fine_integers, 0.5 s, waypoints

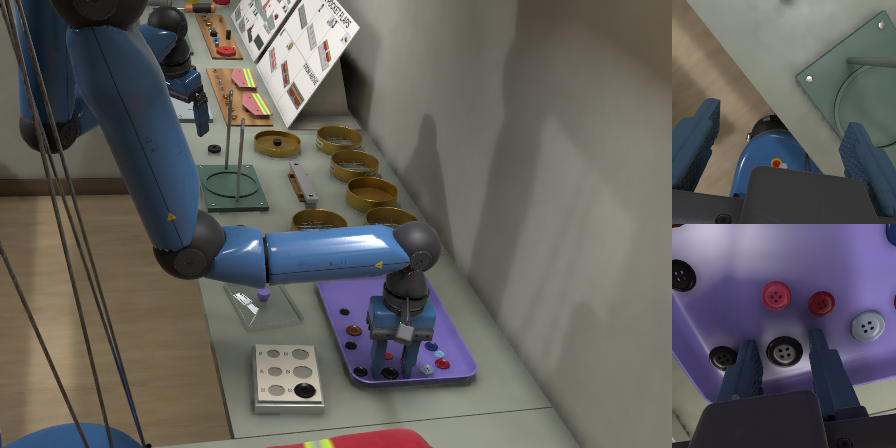R 502 -319 16, 0 0 -100, 96 -28 0, 38. L 353 408 122, 21 15 -97, 57 -82 0, 94. Base. Camera -87 -1219 870, 39 77 -50, 91 -39 12
50196,-31898,1595,25111,18848,-48,3773,35287,40817,12150,-29012,-9129,-3755,9400,0,0,0

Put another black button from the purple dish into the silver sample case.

50204,-31883,1537,25115,18853,-54,3176,35310,40818,12139,-29013,-9129,-3749,9400,17,0,1
